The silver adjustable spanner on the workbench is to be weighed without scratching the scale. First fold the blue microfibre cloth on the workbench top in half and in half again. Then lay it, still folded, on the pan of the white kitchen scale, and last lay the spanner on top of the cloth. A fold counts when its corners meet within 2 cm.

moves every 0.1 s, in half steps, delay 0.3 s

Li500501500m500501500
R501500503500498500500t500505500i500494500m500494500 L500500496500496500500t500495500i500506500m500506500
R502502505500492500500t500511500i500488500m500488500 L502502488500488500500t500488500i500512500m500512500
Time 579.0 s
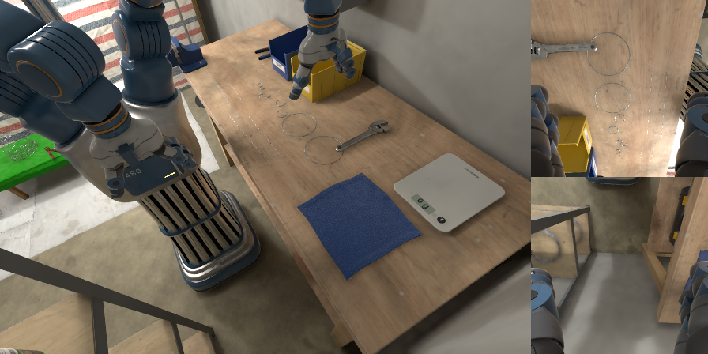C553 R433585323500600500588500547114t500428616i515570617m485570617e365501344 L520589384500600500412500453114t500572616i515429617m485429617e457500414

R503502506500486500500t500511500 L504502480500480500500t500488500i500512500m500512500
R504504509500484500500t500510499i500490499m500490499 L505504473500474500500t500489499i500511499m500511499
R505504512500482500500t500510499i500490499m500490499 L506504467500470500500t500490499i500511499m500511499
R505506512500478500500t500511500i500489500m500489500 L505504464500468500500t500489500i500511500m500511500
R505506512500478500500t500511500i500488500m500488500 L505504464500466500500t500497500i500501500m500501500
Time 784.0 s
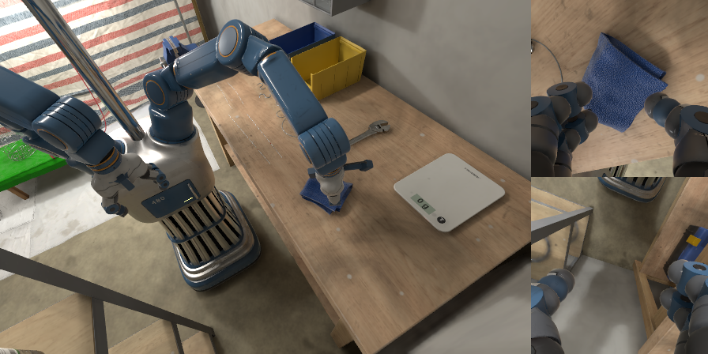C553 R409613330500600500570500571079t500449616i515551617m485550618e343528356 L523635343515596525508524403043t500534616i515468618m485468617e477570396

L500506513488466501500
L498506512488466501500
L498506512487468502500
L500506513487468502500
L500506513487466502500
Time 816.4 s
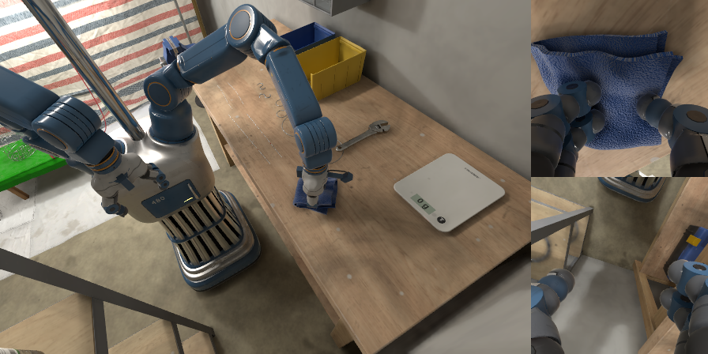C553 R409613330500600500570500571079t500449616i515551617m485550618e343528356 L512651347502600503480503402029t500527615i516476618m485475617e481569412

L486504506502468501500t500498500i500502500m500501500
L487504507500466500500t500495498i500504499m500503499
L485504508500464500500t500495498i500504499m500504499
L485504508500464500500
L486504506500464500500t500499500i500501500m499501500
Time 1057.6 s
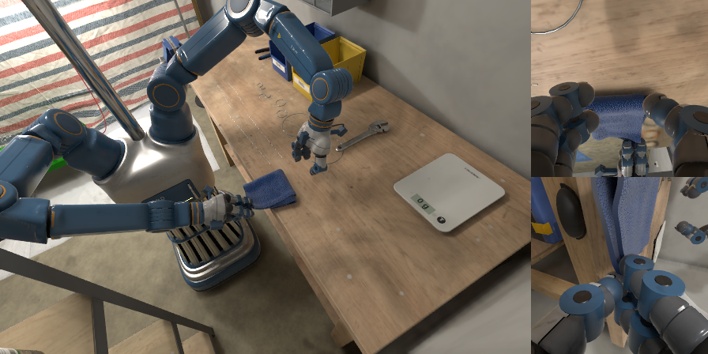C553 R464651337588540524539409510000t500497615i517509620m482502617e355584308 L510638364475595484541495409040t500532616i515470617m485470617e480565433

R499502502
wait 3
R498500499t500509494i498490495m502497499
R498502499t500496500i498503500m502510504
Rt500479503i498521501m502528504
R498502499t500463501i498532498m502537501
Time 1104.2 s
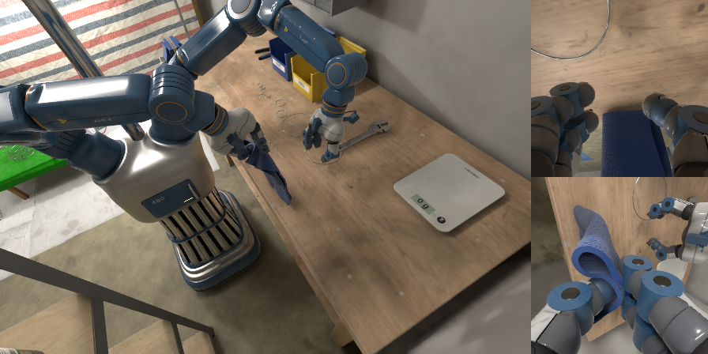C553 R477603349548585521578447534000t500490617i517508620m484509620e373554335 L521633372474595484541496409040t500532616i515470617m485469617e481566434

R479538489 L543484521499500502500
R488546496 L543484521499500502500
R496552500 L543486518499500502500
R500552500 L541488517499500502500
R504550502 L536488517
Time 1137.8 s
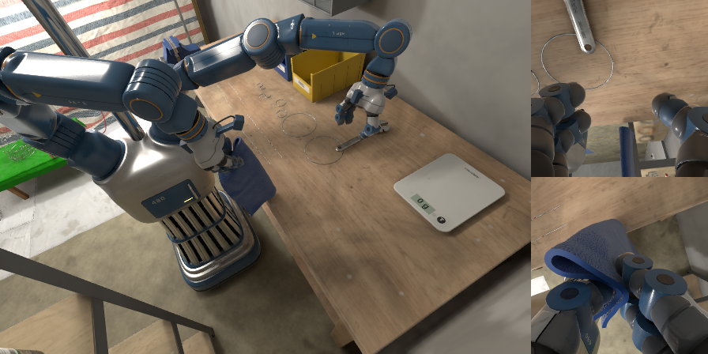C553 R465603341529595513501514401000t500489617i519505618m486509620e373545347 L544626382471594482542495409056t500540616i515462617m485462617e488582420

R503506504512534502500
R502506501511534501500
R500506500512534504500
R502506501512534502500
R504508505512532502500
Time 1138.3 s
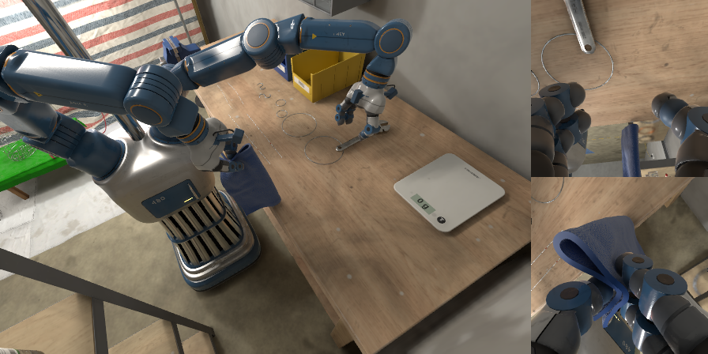C553 R465605341531594514469524408000t500489617i519505618m486509620e373543349 L544626382471594482542495409056t500540616i515462617m485462617e488582421

R503510504512532502500
R504512505515534501500
R505514503515534501500
R505514503513532500500
R505514503513532500500
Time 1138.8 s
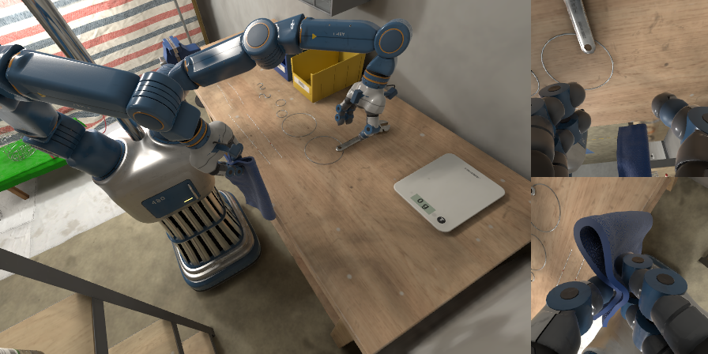C553 R466608342533593515442533426000t500489617i519505618m486509620e373543350 L544626382471594482542495409056t500540616i515462617m485462617e488582421

R506512505516532499500
R506512505513530500500
R504512502511528501500
R503508504509522500500
R501504503507514499500
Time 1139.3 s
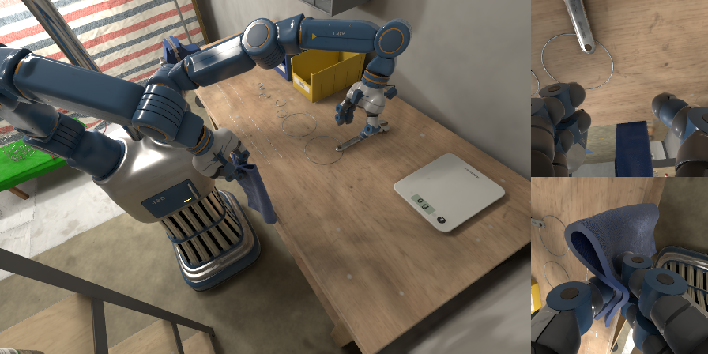C553 R468612343538591517423541451000t500489617i520505618m486509620e374543351 L544626382471594482542495409056t500540616i515462617m485462617e488582421

R500502500504508500500
hold
hold
hold
hold
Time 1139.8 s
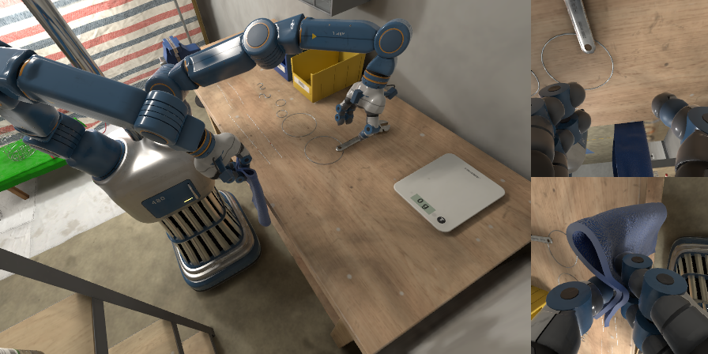C553 R468613343539590518417543464000t500489617i520504618m486509620e374543351 L544626382471594482542495409056t500540616i515462617m485462617e488582421

hold
hold
hold
hold
hold
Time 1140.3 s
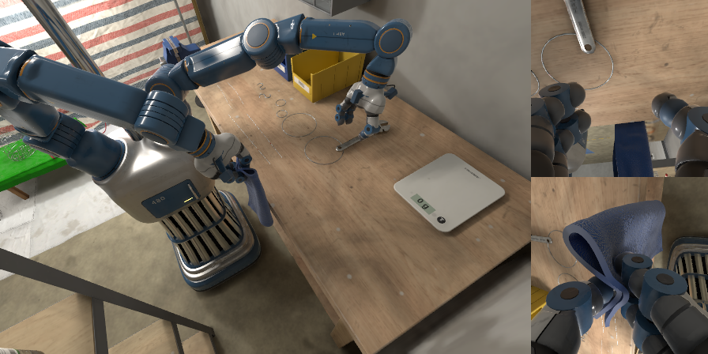C553 R468613343539590518417543464000t500489617i520504618m486509620e374543351 L544626382471594482542495409056t500540616i515462617m485462617e488582421

hold
hold
hold
hold
hold
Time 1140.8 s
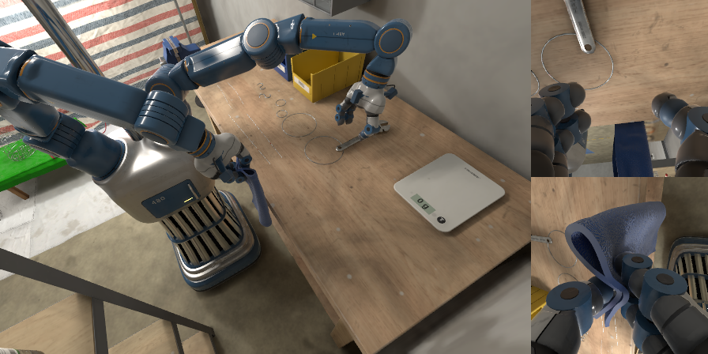C553 R468613343539590518417543464000t500489617i520504618m486509620e374543351 L544626382471594482542495409056t500540616i515462617m485462617e488582421

hold
hold
hold
hold
hold
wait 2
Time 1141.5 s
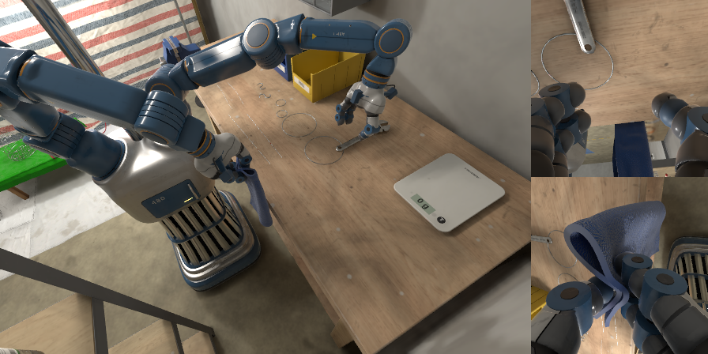C553 R468613343539590518417543464000t500489617i520504618m486509620e374543351 L544626382471594482542495409056t500540616i515462617m485462617e488582421

R504516502501500494500
R506532505503500490500
R506540505505500491500
R510538507505500491500
R518536509503500490500
R525530513
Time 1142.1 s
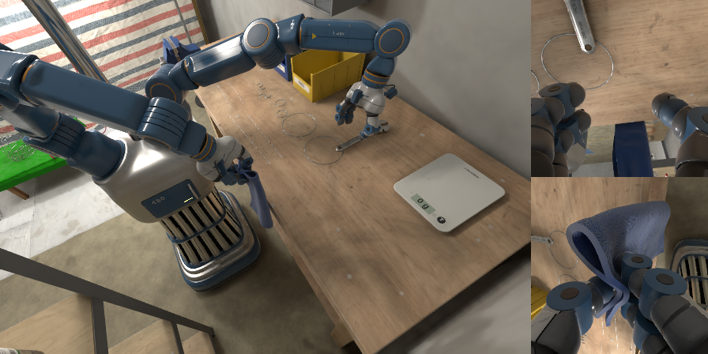C553 R469618344543588519419547464000t500489617i520504618m486509620e374544349 L544626382471594482542495409056t500540616i515462617m485462617e488582421

R531522519502500496500
R534516520
R534512520
R534510520e529520506
R534510520
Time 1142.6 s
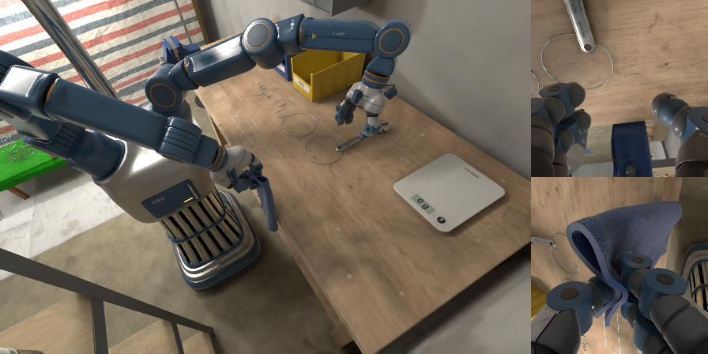C553 R475626347548585521422552465000t500489617i520504617m486509620e380549348 L544626382471594482542495409056t500540616i515462617m485462617e488582421

R535510519
R535508519
R534508520
R533506519
R533506519
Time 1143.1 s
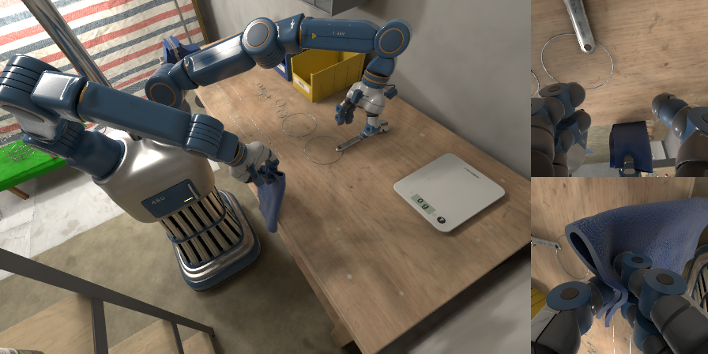C553 R485629352548585521422552465000t500489617i520504617m486509620e388555351 L544626382471594482542495409056t500540616i515462617m485462617e488581421

R533504519
R532506521
R531504519
R529502518
R527502517
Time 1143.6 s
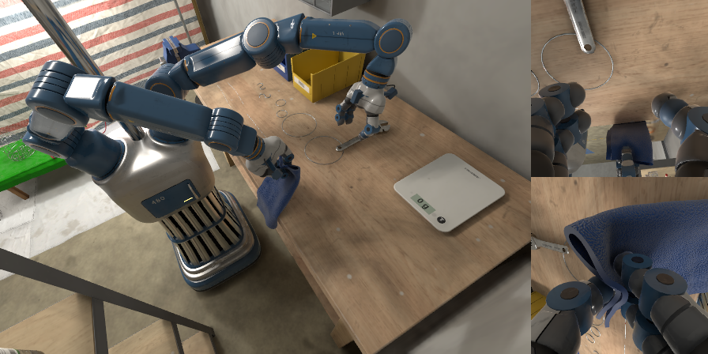C553 R494631358548585521422552465000t500489617i520504617m486509620e396562356 L544626382471594482542495409056t500540616i515462617m485462617e488581421

R527502517
R527502517
R527500514
R525500513
R520500513
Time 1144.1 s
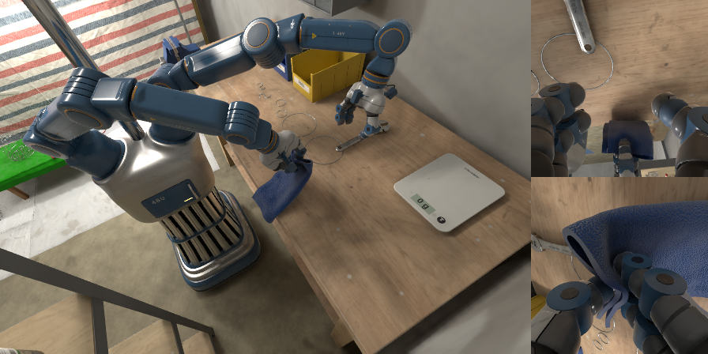C553 R502632362548585521422552465000t500489617i520504617m486509620e402569361 L544626382471594482542495409056t500540616i515462617m485462617e488581421

R511500508
hold
hold
hold
hold
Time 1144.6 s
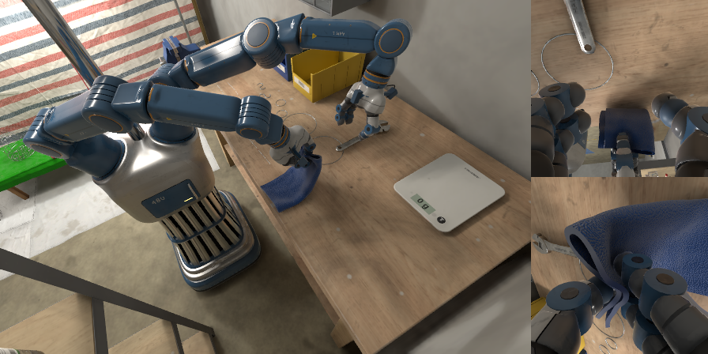C553 R507632365548585521422552465000t500489617i520504617m486509620e405575364 L544626382471594482542495409056t500540616i515462617m485462617e488581421

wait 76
R487500491500498500500
R474502482500496500500
R466504478500496500500 L495500497
R466506480500496500500 L490504497501500498500
R466510478500496500500 L484508496504500497500
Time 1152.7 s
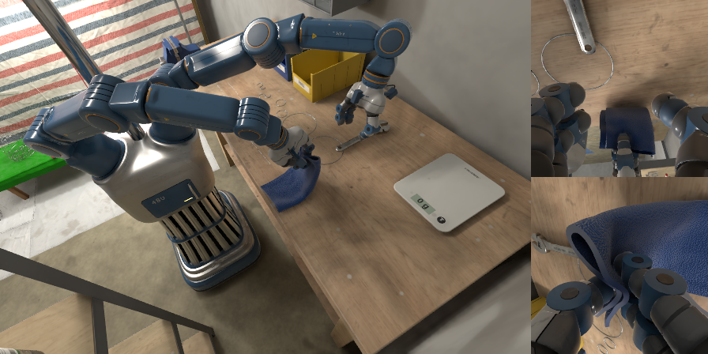C553 R505633363548585522423552464000t500490617i520504617m486509620e403572361 L544626382471594482542495409056t500540616i515462617m485462617e488581421

R466514478500494500500 L476510494504500497500
R468518479500494500500 L471512491504498497500
R471518482502494501500 L469514490505496496500
R476518485502494501500 L469514490505496496500
R480520487500496500500 L471512491504498497500
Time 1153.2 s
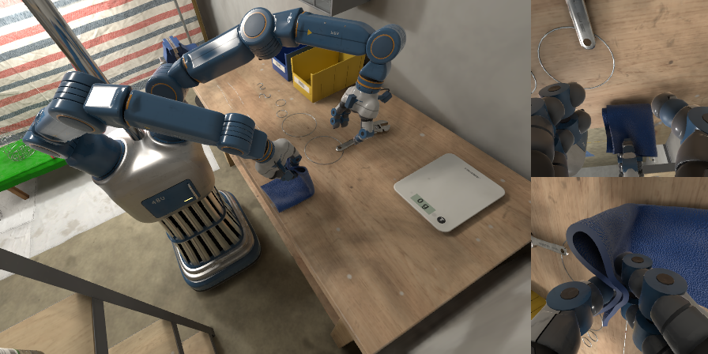C553 R496636357547585524425553460000t500490617i520504617m485509620e397566354 L539628380473595484542497409056t500540616i515462617m485462617e486576427

R483520489500496500500 L473512490502498496500
R485518490500496500500 L475512491502498496500
R486520493500496500500 L480508494504498497500
R488520493 L484506496504498497500
R489520494
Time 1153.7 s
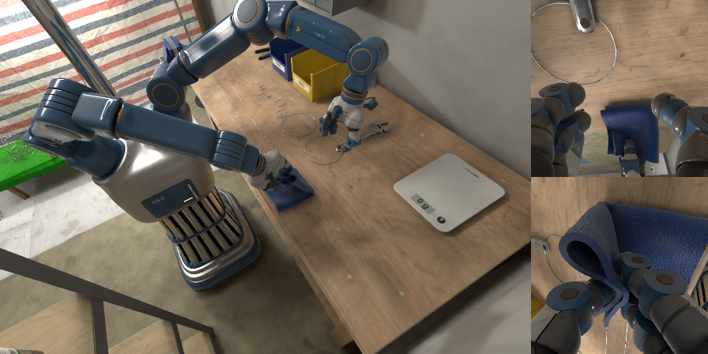C553 R490642353546585526427553457000t500490617i519504617m485509620e395566349 L531632378477596487544498410056t500540616i515462617m485462617e483569432

R493514496 L497500501
R498508499 L500500500
hold
hold
hold
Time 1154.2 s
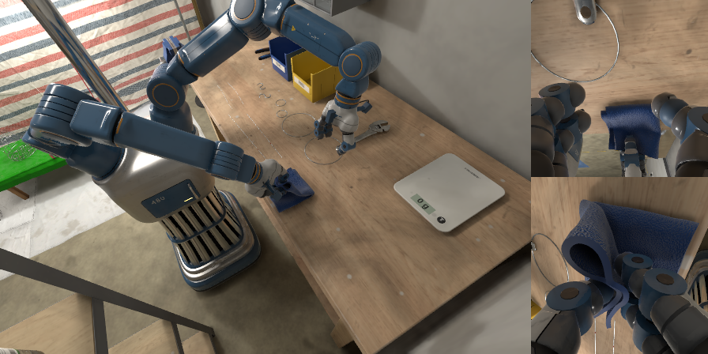C553 R488646352545585527427553457000t500490617i519504617m485509620e394567347 L529633377478597488545499411056t500540616i515462617m485462617e482568432

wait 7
R497500501503500495500
R496498500506500489500
R494498499508500484500
R493498501513500480500
R491498500515500476500
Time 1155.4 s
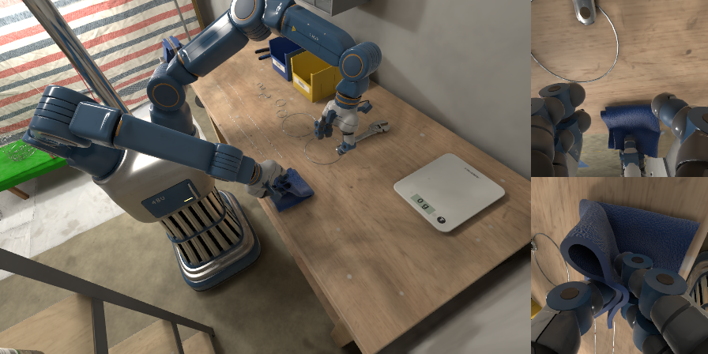C553 R488646352548583529429556458000t500490617i519504617m485509620e393567345 L529633377478597488545499411056t500540616i515462617m485462617e482568432

R491498500516500474500
R491498500515500476500
R493498501513498480500
R495498502508498484500
R497498501507500488500
